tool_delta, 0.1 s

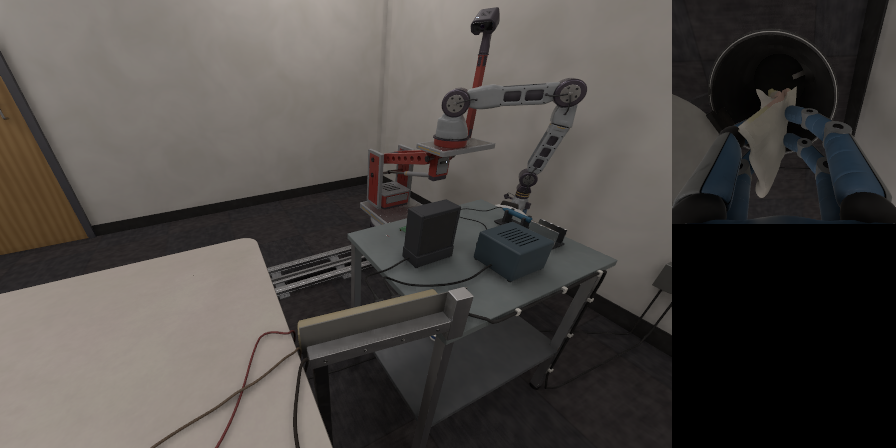R 919 746 1297, 0 100 0, 92 0 40, 0, tips 18 -7 148, 18 8 146, -18 5 147, -18 -10 147. Base. Camera 1187, -1 49 87, 100 3 0

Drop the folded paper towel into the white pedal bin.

R500500520500500500500t500529482i500465477m500465474r500539473
